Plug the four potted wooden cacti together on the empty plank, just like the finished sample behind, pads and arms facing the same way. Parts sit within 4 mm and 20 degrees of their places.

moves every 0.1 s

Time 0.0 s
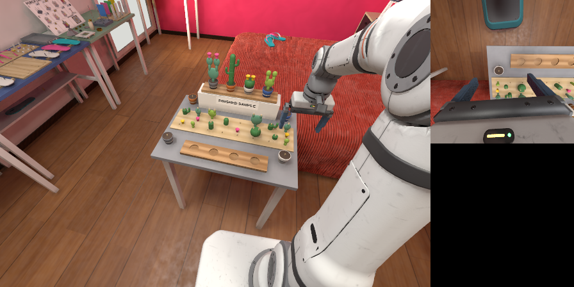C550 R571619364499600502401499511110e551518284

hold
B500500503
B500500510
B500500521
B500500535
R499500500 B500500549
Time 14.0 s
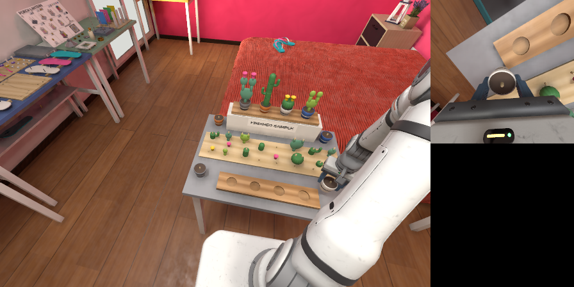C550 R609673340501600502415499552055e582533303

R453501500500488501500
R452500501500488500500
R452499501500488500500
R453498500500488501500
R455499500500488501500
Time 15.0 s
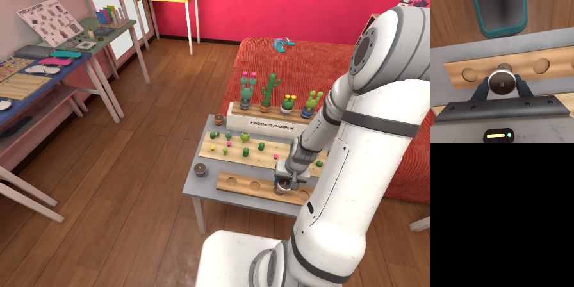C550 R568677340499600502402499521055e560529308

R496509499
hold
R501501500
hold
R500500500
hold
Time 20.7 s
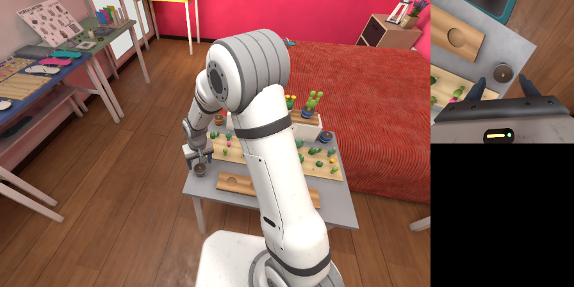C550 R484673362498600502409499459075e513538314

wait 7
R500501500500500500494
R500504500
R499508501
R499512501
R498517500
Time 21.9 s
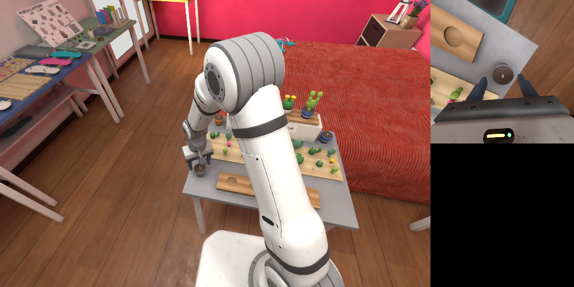C550 R484676362498600502409499459069e511540316

R499519500
R499517500
R500514500
R500509499
R500505500
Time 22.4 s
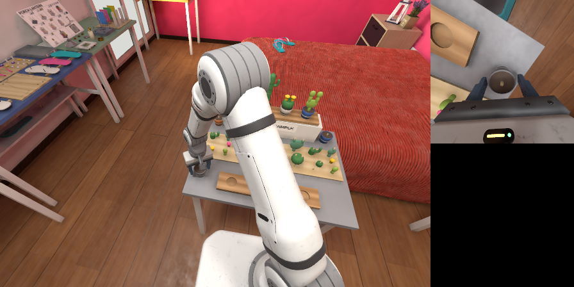C550 R483684362498600502409499459069e508545321

hold
hold
R500500500
hold
R500500500500500500492
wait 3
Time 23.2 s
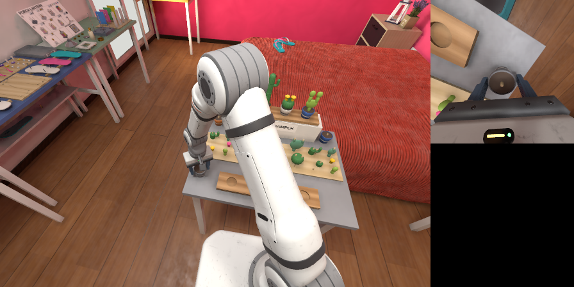C550 R483685362498600502409499459061e508545321

R500500500500500500492
hold
R500500500500500500492
hold
R500500500500500500492
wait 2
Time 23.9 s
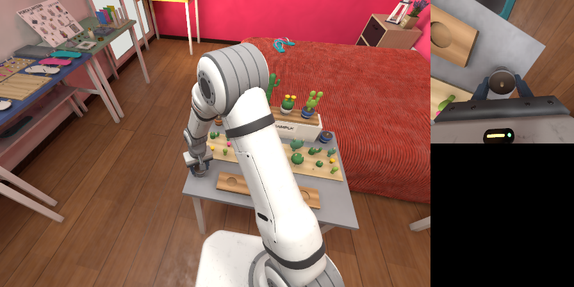C550 R483685362498600502409499459055e508545321

R500496500
R501492500
R501485499
R502479498
R512477495500502500500
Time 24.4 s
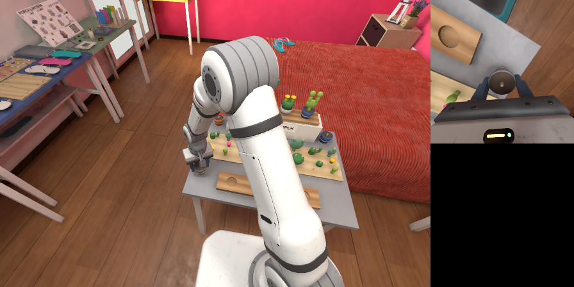C550 R484677362498600502409499460055e510541318

R523478493500505500500
R534486490500507500500
R540495487499508500500
R543500486499508500500
R544500486500508499500
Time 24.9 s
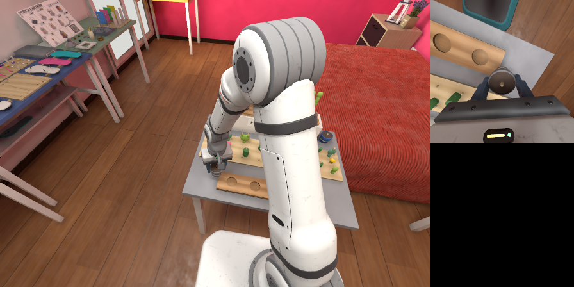C550 R504673356498600502404498472055e522533312

R541501487500508499500
R535503488500507500500
R524509492500504500500
R514514495500502499500
R506514497
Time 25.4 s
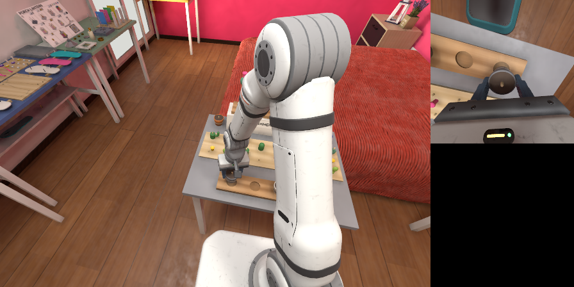C550 R518677351499600502402499481055e529532314

R502509498
R500504499
hold
hold
hold
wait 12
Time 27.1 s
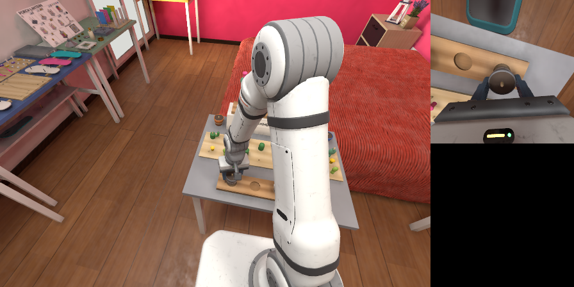C550 R518679351499600502402499481055e528534316

R501500498
R502501497
R502502497
R501503498
hold
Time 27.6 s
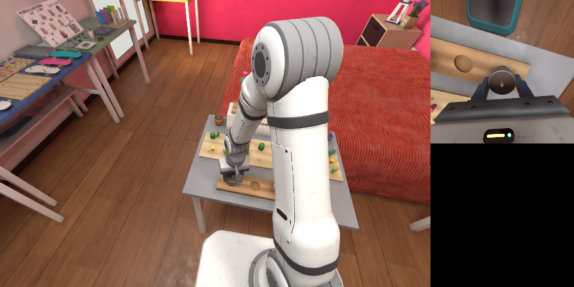C550 R518680350499600502402499481055e529534316

R500500499
hold
hold
R499500501
R499501501
R499502501
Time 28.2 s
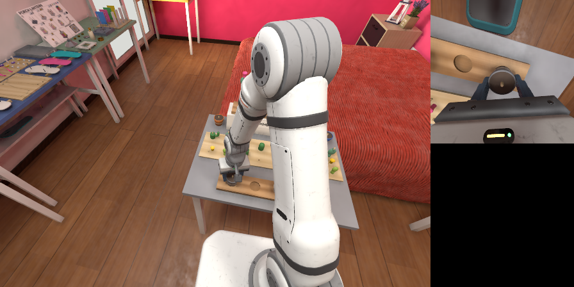C550 R518680350499600502402499481055e528534316

R499503500
R500504499
R500504499
hold
hold
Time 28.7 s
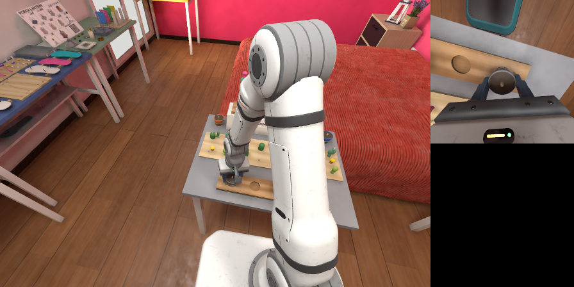C550 R518682350499600502402499481055e528535318

R500500500500500500517
hold
hold
hold
hold
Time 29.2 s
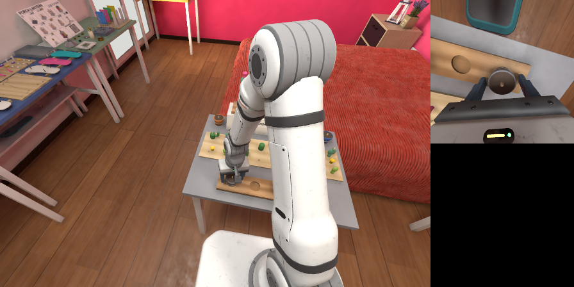C550 R518682350499600502402499481072e528536318

hold
R500497499
R500492499
R500485499
R500479499500501500500
R500476501500504500500
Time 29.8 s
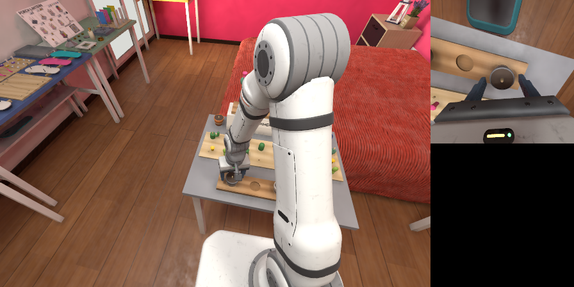C550 R518678350499600502402499481072e529532312

R501475502500509500500
R500478503500514500500
R499481504500517500500
R498482506500518500500
R498482508500518500500
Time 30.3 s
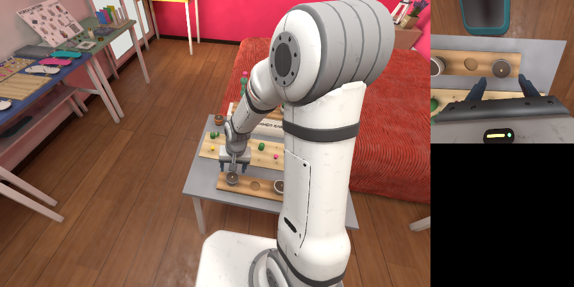C550 R518665352499600502400499507072e532526304

R498483509500518500500
R498484511500518500500
R497485512500518500500
R496485514500519500500
R496487514500519500500
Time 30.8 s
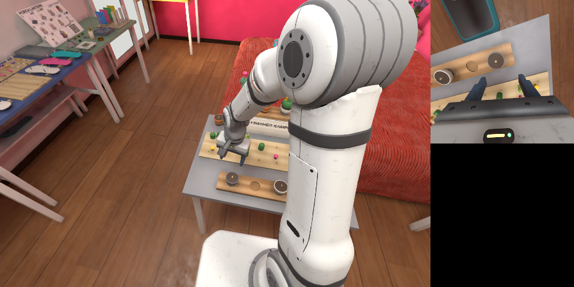C550 R516656358500600502408499540072e533525301

R496488515500518500500
R496490516500518500500
R496492516500518500500
R496493516500518500500
R495493516501518500500
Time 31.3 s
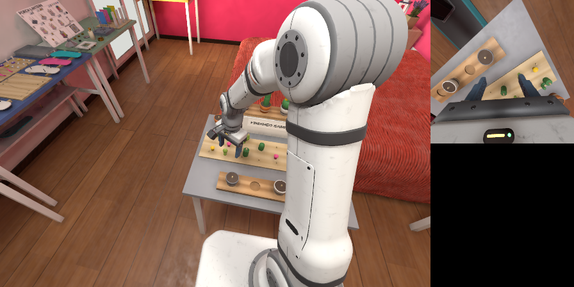C550 R514651367501600502427500568072e532526303

R495492517501518500500
R495492517500518500500
R496493518500518500500
R496494518500519500500
R495494518500519500500
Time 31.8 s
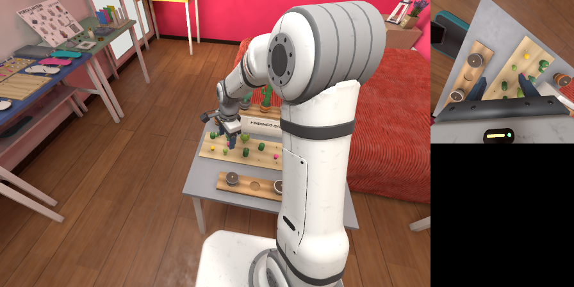C550 R512648376502600502451499587072e531528307

R494494518500518500500
R494493518501518500500
R494492517501518500500
R495492516500518501500
R495493516500518501500
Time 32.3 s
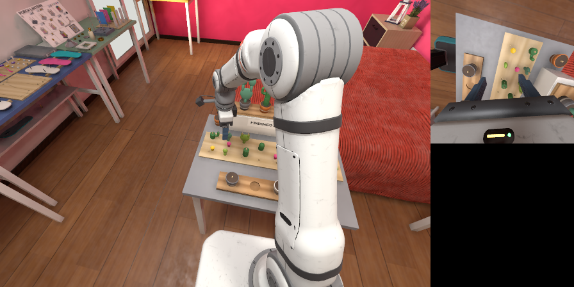C550 R510644386502600501487499599072e530531311

R495493517501518500500
R495494516500517500500
R496495513500514500500
R498496509500510500500
R499497504500505500500
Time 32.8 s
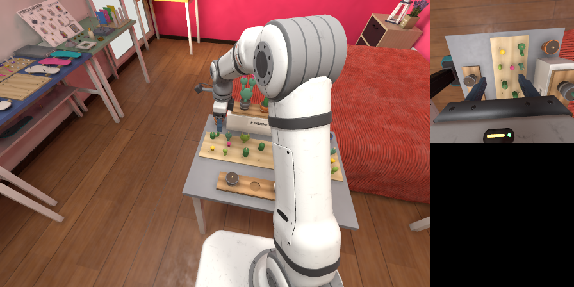C550 R508641393503600501515499599072e529533315

hold
hold
R500500500
hold
R500501503
R500501507
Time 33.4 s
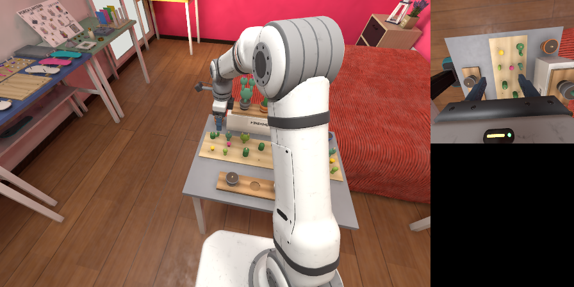C550 R508641395503600500516499599072e529534316

R500502513
R499502519
R499503527
R498503533
R497504539
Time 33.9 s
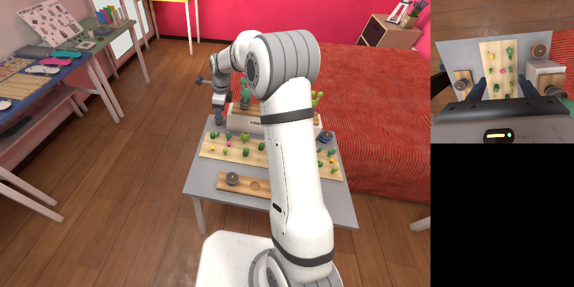C550 R507642408503600500516499599072e527541324

R497504543
R497504544
R497504542501500500500
R498506541
R499510540
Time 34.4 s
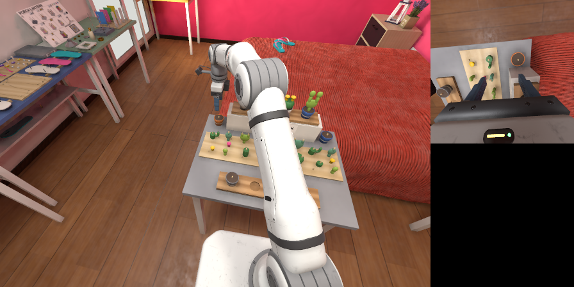C550 R506645431503600500516499599072e525559340

R499519538
R500527534
R503535523
R506539513
R505541507
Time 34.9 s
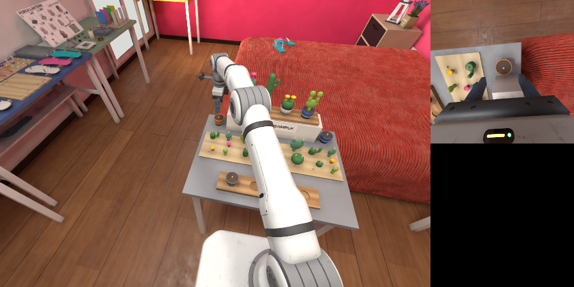C550 R507662444503600500516499599072e525584353

R502543504
R500542502
R499537501
R498530500
R497523500
